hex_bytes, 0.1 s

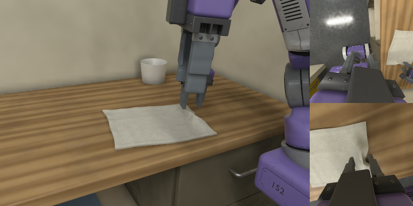R 127 331 775, -5 98 17, 95 0 31, 44. L 57 122 380, -8 100 -1, -15 0 99, 42. Camera 387, 1 40 92, 100 -3 0

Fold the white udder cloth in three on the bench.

82680A7FB8047ED7FF8867E58D18467EC82F8C08E9
